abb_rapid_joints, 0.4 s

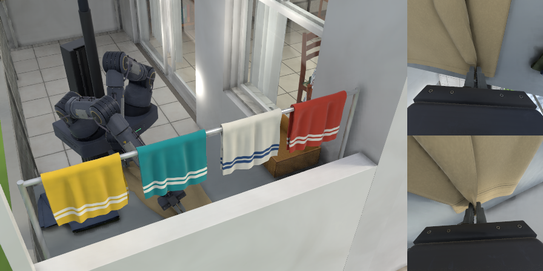R joints -6 68 -9 76 -44 2 69, 695 -120 835, 59 17 -79, 31 86 41, 5. L joints -64 70 -15 100 4 43 34, 265 -91 834, -13 23 -97, -33 -93 -17, 4. Torso joints 570. Base. Camera 1578 -907 2143, -56 57 -60, 72 70 0
T_ROB_R: MoveAbsJ [-6.3,67.6,-9.4,75.5,-43.6,1.5,68.8], vmax, fine, tool0;
T_ROB_R: g_MoveTo 5.1;
T_ROB_L: MoveAbsJ [-64.2,70.3,-15.1,99.8,3.5,42.8,34.5], vmax, fine, tool0;
T_ROB_L: g_MoveTo 4.4;
Set_torso [569.8];
Set_base [0.0,0.0,0.0];

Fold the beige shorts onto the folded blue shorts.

T_ROB_R: MoveAbsJ [-6.1,67.6,-9.1,75.6,-43.6,1.3,68.8], vmax, fine, tool0;
T_ROB_R: g_MoveTo 2.1;
T_ROB_L: MoveAbsJ [-64.2,70.3,-15.1,99.7,3.6,42.8,34.5], vmax, fine, tool0;
T_ROB_L: g_MoveTo 0.0;
